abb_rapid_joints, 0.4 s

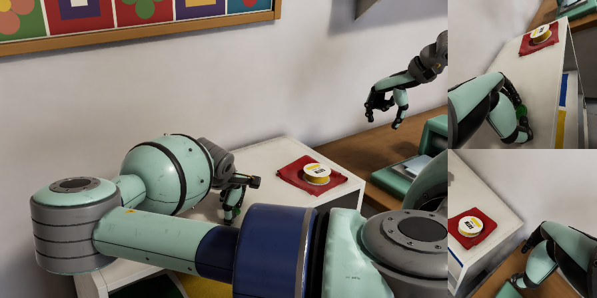R joints 73 74 -65 115 -106 66 -155, 528 -332 129, -1 0 -100, 96 29 -1, 28, tips 15 17 124, 15 76 126, 6 44 74, -10 41 66. L joints 84 41 -99 104 68 -42 21, 549 80 -4, 0 0 -100, -65 76 0, 14, tips 17 -26 106, 17 -66 107, 6 -43 74, -10 -40 66. Torso joints 371. Camera -82 498 566, 75 -46 -48, -52 -85 0
T_ROB_R: MoveAbsJ [72.8,73.9,-64.7,114.9,-106.0,65.8,-154.8], vmax, fine, tool0;
T_ROB_R: g_MoveTo 28.0;
T_ROB_R: Set_thumb [14.7,17.1,124.2];
T_ROB_R: Set_index [14.7,76.4,125.5];
T_ROB_R: Set_middle [6.2,43.7,74.1];
T_ROB_R: Set_ring [-9.9,40.6,65.6];
T_ROB_L: MoveAbsJ [83.8,41.2,-99.3,104.1,68.4,-42.4,21.4], vmax, fine, tool0;
T_ROB_L: g_MoveTo 13.7;
T_ROB_L: Set_thumb [17.2,-26.2,106.5];
T_ROB_L: Set_index [17.4,-66.3,107.3];
T_ROB_L: Set_middle [6.1,-43.5,74.4];
T_ROB_L: Set_ring [-10.0,-40.4,66.5];
Set_torso [371.4];

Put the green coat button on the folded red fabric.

T_ROB_R: MoveAbsJ [72.8,73.8,-64.7,114.8,-106.0,65.8,-154.8], vmax, fine, tool0;
T_ROB_R: Set_thumb [14.8,17.1,124.2];
T_ROB_R: Set_index [14.6,76.2,125.5];
T_ROB_R: Set_middle [6.1,43.2,74.2];
T_ROB_R: Set_ring [-9.9,40.2,65.3];
T_ROB_L: MoveAbsJ [83.5,41.3,-99.4,104.3,67.5,-42.4,22.3], vmax, fine, tool0;
T_ROB_L: g_MoveTo 0.0;
T_ROB_L: Set_thumb [17.2,-30.1,105.5];
T_ROB_L: Set_index [17.5,-61.8,106.3];
T_ROB_L: Set_middle [6.2,-43.5,70.2];
T_ROB_L: Set_ring [-10.0,-40.4,62.4];
